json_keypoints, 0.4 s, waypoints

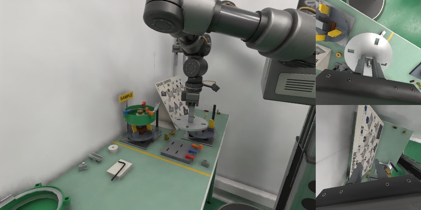R 601 -168 362, 0 0 -100, -87 -50 0, 36. L 370 241 177, 0 0 -100, -28 96 0, 20. Base. Camera 184 844 442, 47 -82 -32, -86 -50 1
{"right": {"points": [600.7, -168.3, 481.7, 624.8, -153.9, 361.7, 576.3, -181.8, 361.6]}, "left": {"points": [370.0, 240.4, 296.6, 364.6, 259.9, 176.6, 375.6, 221.7, 176.5]}, "base": [0.0, 0.0, 0.000]}

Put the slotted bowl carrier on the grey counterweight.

{"right": {"points": [600.0, -168.7, 482.0, 624.1, -154.3, 362.0, 575.7, -182.2, 361.9]}, "left": {"points": [368.0, 98.6, 290.7, 367.6, 108.6, 170.7, 369.5, 88.7, 170.7]}, "base": [-0.1, 0.0, 0.000]}
